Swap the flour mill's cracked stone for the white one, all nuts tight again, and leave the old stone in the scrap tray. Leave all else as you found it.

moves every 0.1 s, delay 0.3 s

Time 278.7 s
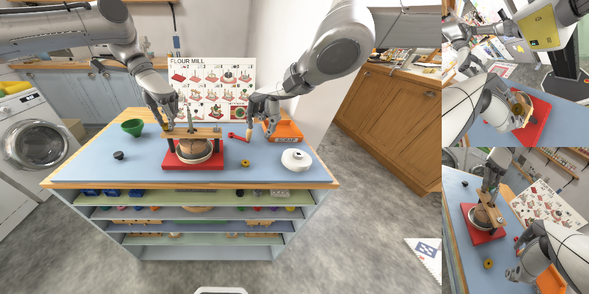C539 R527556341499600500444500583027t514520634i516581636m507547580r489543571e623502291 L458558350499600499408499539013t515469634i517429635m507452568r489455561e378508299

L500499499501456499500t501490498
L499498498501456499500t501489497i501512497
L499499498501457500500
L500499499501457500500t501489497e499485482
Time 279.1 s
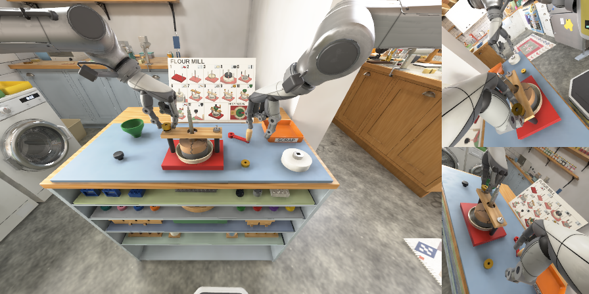C539 R527556341499600500444500583027t514520634i516581636m507547580r489543571e623502291 L458558351499600499403499477013t515470634i517429635m507451567r489453560e371503286

L500499499501457500500t501490498
L500499498501456500500t501490498
L500499498501456500500t501490498
L500499499501456500500t501490497
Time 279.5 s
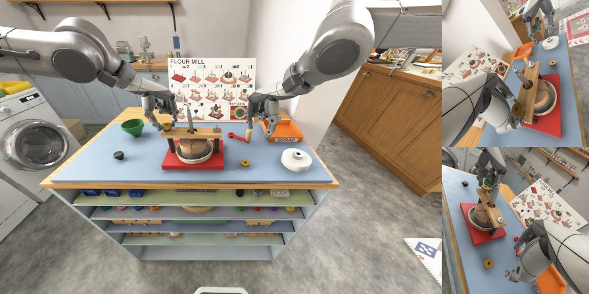C539 R527556341499600500444500583027t514520634i516581636m507547580r489543571e623502291 L458558351500600498434498425013t515469634i516429635m507451567r489453560e370497279

L501499499501456501500t501490497e526479516
L501499499501456501500t501490497
L501499499501459501500t501489497
L500499499500469501500t501489497
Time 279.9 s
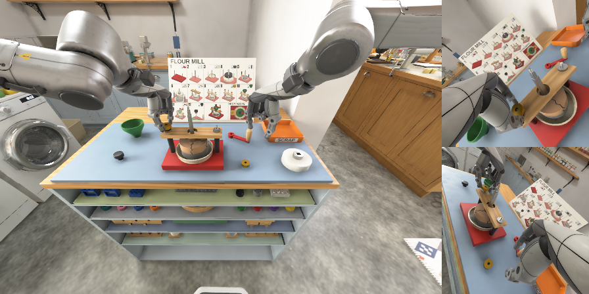C539 R527556341499600500444500583027t514520634i516581636m507547580r489543571e623502291 L458558351501600498489499401013t515469634i516429635m507451567r489453560e377491282

L500499499500481502500t501489497e524486510
L500499499500491502500t501489497
Lt501489497
L500499499t500489497
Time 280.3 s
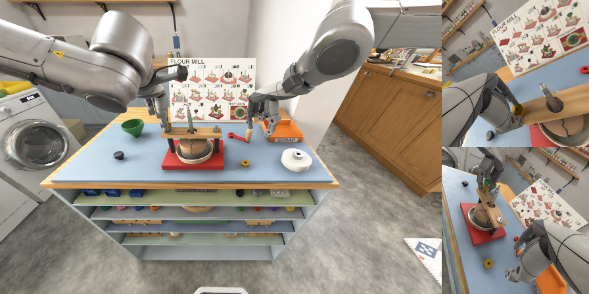C539 R527556341499600500444500583027t514520634i516581636m507547580r489543571e623502291 L458558351501600500534499406013t515470634i516430635m507451567r489453560e387484287

L500499499500500500500t500489497
Lt500492498i501508498
Lt500498500i500502500
Lt500501500i500499500
hold
Lt500501500i500499500
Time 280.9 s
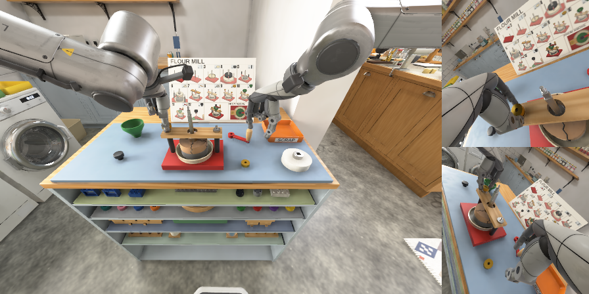C539 R527556341499600500444500583027t514520634i516581636m507547580r489543571e623502291 L458558351501600500536499407016t515471634i516428636m507451567r489453560e389483287

hold
Lt499503500i500497500
Lt499505500i500495500m500500502r500502504
Lt499504500m500502508r500501505
Lm500501509r500501506
Lm500501508r500501506
Lm500500502
L500499499500501500500m500500502r500502504
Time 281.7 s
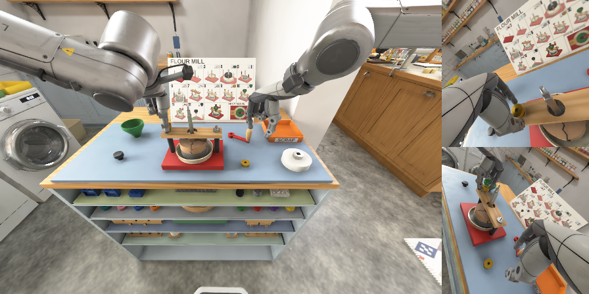C539 R527556341499600500444500583027t514520634i516581636m507547580r489543571e623502291 L458558351500600500536499407022t514476634i516423636m507453573r489454564e389483287

L500499499500506500500m500500502
L500499499500514500500
L499499498500527500500m500500502
L499499498500537500500
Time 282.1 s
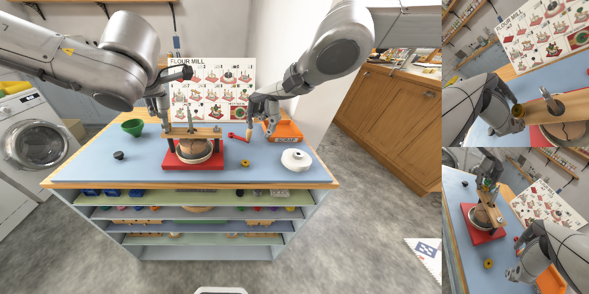C539 R527556341499600500444500583027t514520634i516581636m507547580r489543571e623502291 L458558351500600499535499406023t514476634i516422636m507453577r489456570e388484287

L499500498500542499500e468522483
L499500499500543499500
L499499499500544499500
L500499499500544499500
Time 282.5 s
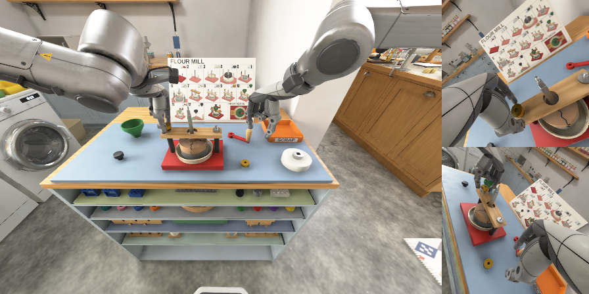C539 R527556341499600500444500583027t514520634i516581636m507547580r489543571e623502291 L458558351499600499495499400023t514476634i516422636m507453580r489457571e377491282

L500499500500543499500
L500499500500543499500
L500499499500544499500e501510514
L500499499499544499500
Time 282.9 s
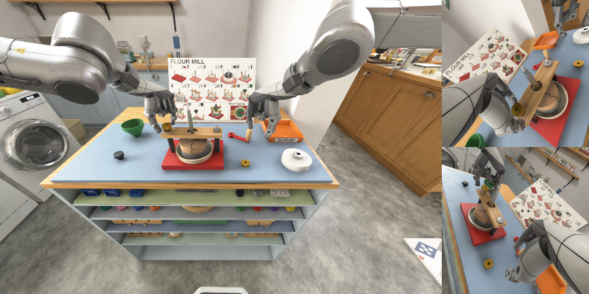C539 R527556341499600500444500583027t514520634i516581636m507547580r489543571e623502291 L458558350499600499438498422023t514476634i516422636m507453580r489457571e370497279

L501498499499544499500
L501498499499544499500e513514533
L501499498499544500500
L502499498499544500500
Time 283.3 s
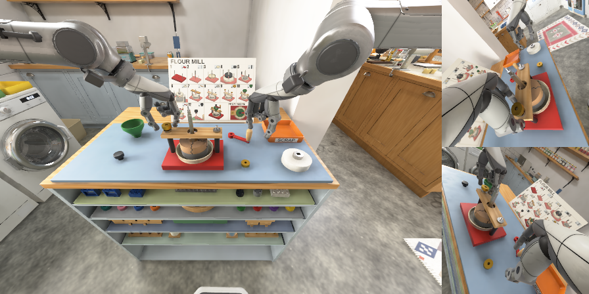C539 R527556341499600500444500583027t514520634i516581636m507547580r489543571e623502291 L457558351499600500404499472023t514476634i516422636m507453580r489457571e371502286

L502499499499544500500e526512538
L502499499499541500500
L502499499499531501500
L501499499499520501500
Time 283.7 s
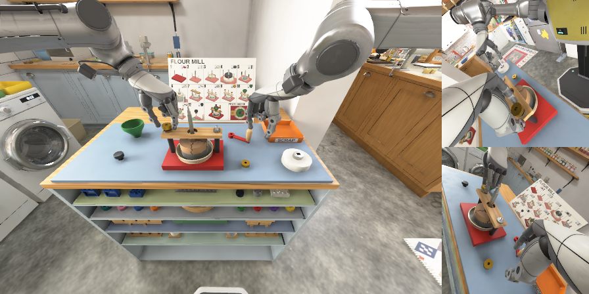C539 R527556341499600500444500583027t514520634i516581636m507547580r489543571e623502291 L457558350500600501406499533023t514476634i516422636m507453580r489457571e378508299

L500499498499510501500
hold
hold
hold
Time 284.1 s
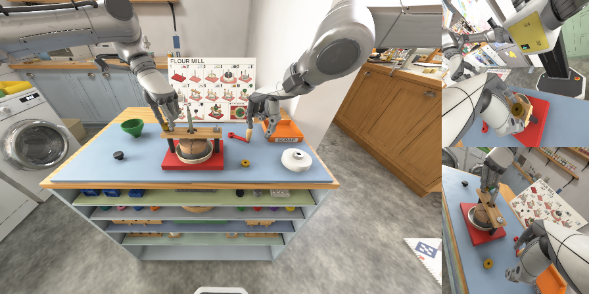C539 R527556341499600500444500583027t514520634i516581636m507547580r489543571e623501291 L458558350500600501426499567023t514476634i516422636m507453580r489457571e384510306

Lt500498500i500504500
Lt501495500i500507500
hold
Lt501496500i500507499
Lt501496500i500502499
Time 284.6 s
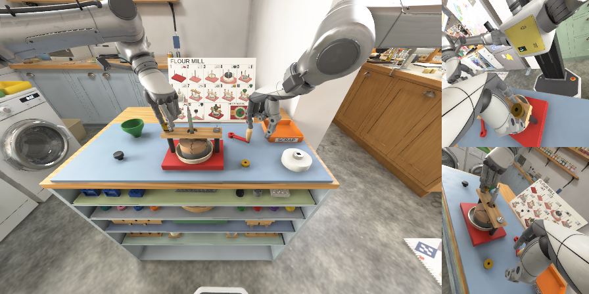C539 R527556341499600500444500583027t514520634i516581636m507547580r489543571e623501291 L458558350499600500426499568021t514475634i516424636m507453580r489457571e384510306

Lt501496500
Lt500499500i500501500
Lt500497499i501506499
Lt500493498i501511498m500500497r500499498
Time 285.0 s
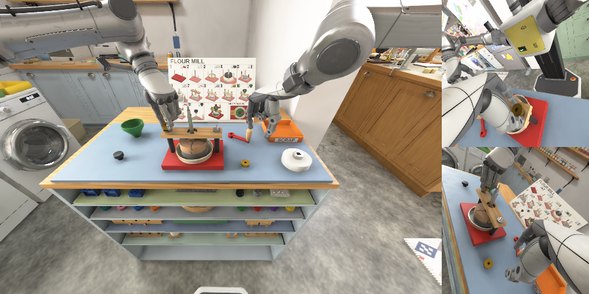C539 R527556341499600500444500583027t514520634i516581636m507547580r489543571e623501291 L458558350499600500426499568013t515470634i516428636m507453580r489457571e384510306

Lt501490497i502513496r500500497
Lt501490498m500500496r500500497
Lt501489498i502513497m500500497r500500497
L500499499t501489498m500500497r500500497
Lt501490497m500500497r500500497
Lt501490497m500500497r500499497
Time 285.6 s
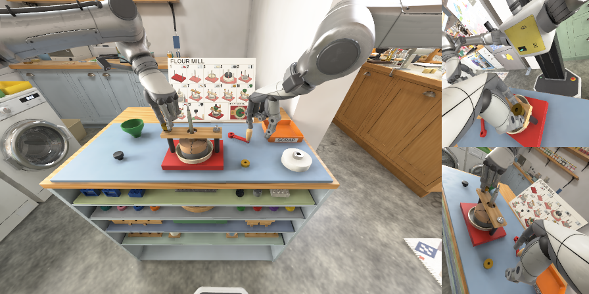C539 R527556341499600500444500583027t514520634i516581636m507547580r489543571e623501291 L458558350499600500426499568012t515469634i516430635m507453576r489456567e384510306

L500500499500499500500t501489497m500500497r500499497
L500500499500494500500t501489497m500500497r500499497e498497497
L499499499500486500500t501489497m500500497
L499499499500474500500t501489497m500499497r500499498
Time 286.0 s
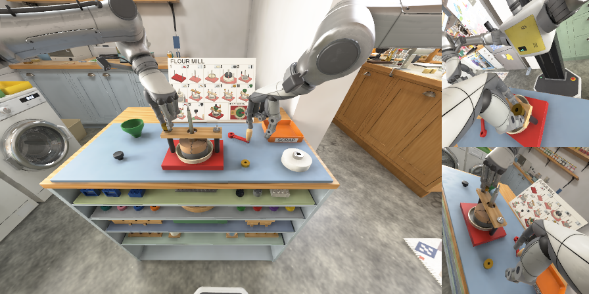C539 R527556341499600500444500583027t514520634i516581636m507547580r489543571e623501291 L458558350499600500426499567012t515469634i516430636m507453572r489455563e384510306

L499500499500463500500t501489497e479493473
L499499499501457500500t501489497m500499499r500498499
L499499499501456500500t501489497
L499499499501456499500t501490497e483487467
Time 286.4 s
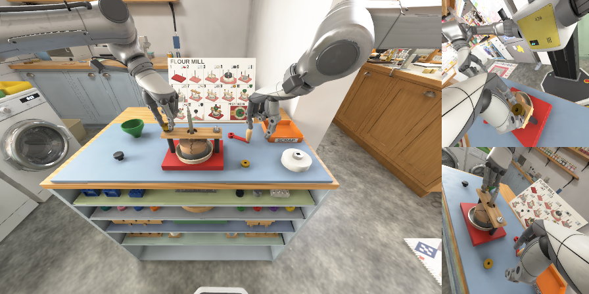C539 R527556341499600500444500583027t514520634i516581636m507547580r489543571e623502291 L458558350499600499408499539012t515469634i517430636m507452568r489454561e379507299

L500499499501457499500t501490497
L500499499501456499500t501490498
L499499499501456500500t501489498
L499499498501456500500e500484481
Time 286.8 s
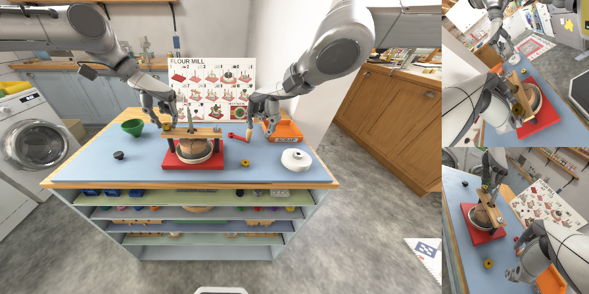C539 R527556341499600500444500583027t514520634i516581636m507547580r489543571e623502291 L458558351499600499402499478012t515469634i517430636m507452568r489453560e372502286

L500499498501456500500
L500499498502457500500
L500500498502457500500
L500500498501456500500e519483511
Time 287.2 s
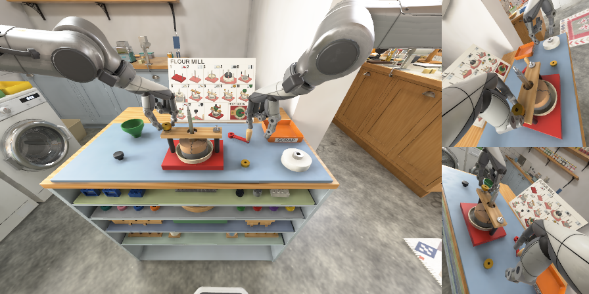C539 R527556341499600500444500583027t514520634i516581636m507547580r489543571e623502291 L458558351500600498434498425012t515469634i517430636m507452568r489453560e371496278

L500500499500456501500
L500500499500456501500
L500500499501459501500e537477518
L500499499501469501500
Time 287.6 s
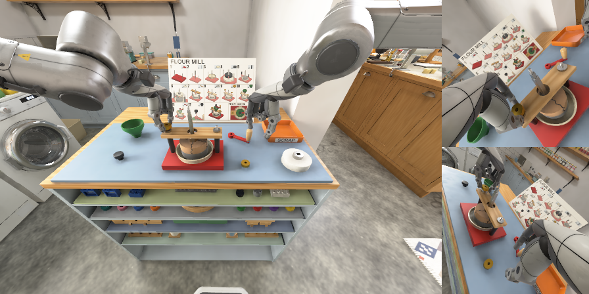C539 R527556341499600500444500583027t514520634i516581636m507547580r489543571e623502291 L458558351501600499489499401012t515469634i517430636m507452568r489453560e378490281

L500499499500480501500
L500499499500490501500
hold
hold
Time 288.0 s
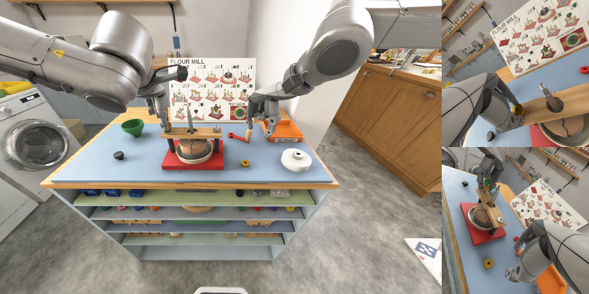C539 R527556341499600500444500583027t514520634i516581636m507547580r489543571e623502291 L457558351501600500534499406012t515469634i517430636m507452568r489453560e388482286

Lt501490497i501511496
Lt501495499i501505499
Lt500500501i501500500
Lt500501500i500499500
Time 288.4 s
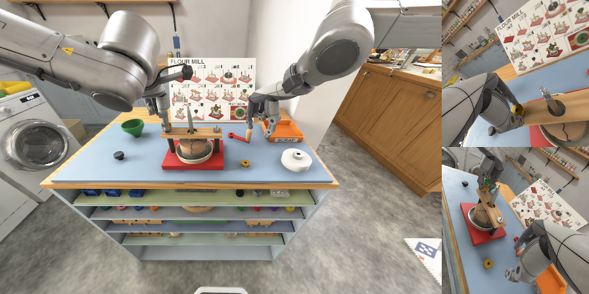C539 R527556341499600500444500583027t514520634i516581636m507547580r489543571e623502291 L458558351501600500537500407012t515469634i516431636m507452568r489453560e390481286

hold
Lt500501499i500499500
Lt500501500i500499500
Lt499505500i500494500m500500501r500501501
Lt499506500i500494500m500501506r500502505
Lt500504500m500502508r500503507
Lt500501500m499501508r500503507
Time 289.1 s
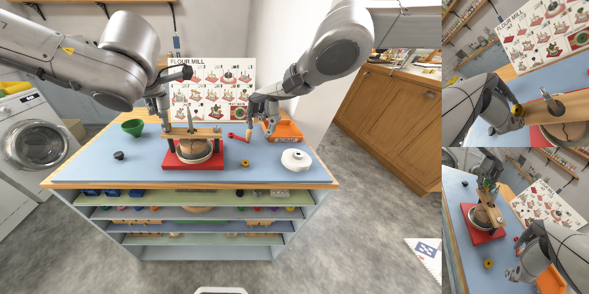C539 R527556341499600500444500583027t514520634i516581636m507547580r489543571e623502291 L458558351501600500537500407018t515473634i517427636m507452568r489453560e390481286

Lm499500506r500501506
hold
L499500498500504500500
L499500498500509500500m500500501r500500501
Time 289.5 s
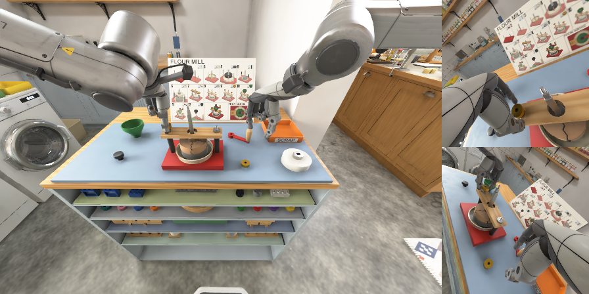C539 R527556341499600500444500583027t514520634i516581636m507547580r489543571e623502291 L458558351501600500537500407023t514477634i517422636m507453578r489457569e390481286

L499500499500520500500
L500499499500532500500
L500499499500541500500e467523485
L499499499500544499500
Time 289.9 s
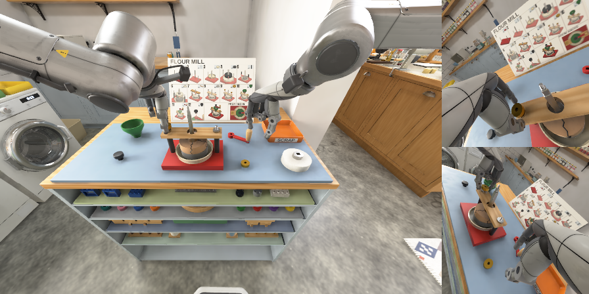C539 R527556341499600500444500583027t514520634i516581636m507547580r489543571e623502291 L458558351500600499523499403023t514477634i517422636m507454579r489456571e386484285

L499499499500544499500
L499499499500543499500e483515490
L500499500500543499500
L501498500500544499500
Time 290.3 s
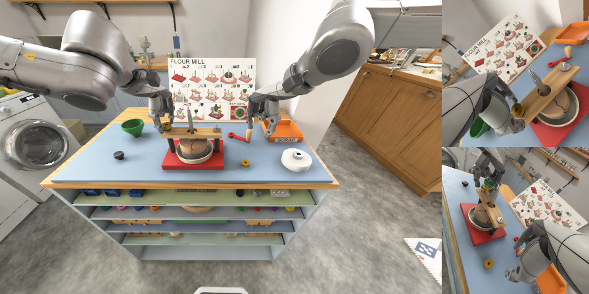C539 R527556341499600500444500583027t514520634i516581636m507547580r489543571e623502291 L458558351499600499464499407023t514477634i517422636m507454579r489457571e374493279

L500498500500544499500
L500499500500544499500
L501499499499543499500
L501499499499543499500e510513531
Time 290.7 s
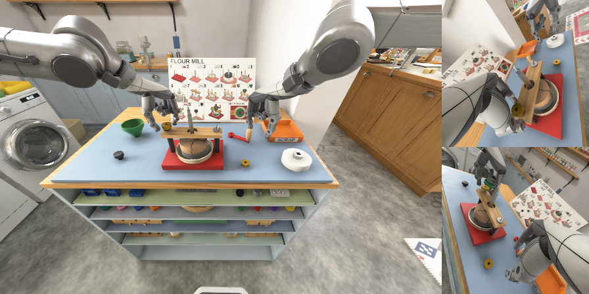C539 R527556341499600500444500583027t514520634i516581636m507547580r489543571e623502291 L458558351498600500417499445023t514477634i517422636m507454579r489457571e371497280

L501499498499544499500
L501499498499544500500
L501499498499544500500e524513537
L501499499499544500500
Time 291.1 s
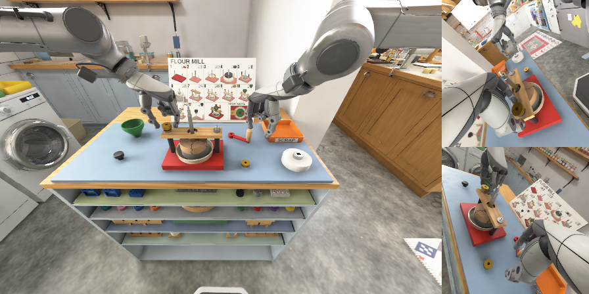C539 R527556341499600500444500583027t514520634i516581636m507547580r489543571e623502291 L458559351499600501400499503023t514476634i517422636m507454579r489457571e374504290

L501499499499537501500
L501499499499525501500
L501499498499514501500e513501513
L500499498
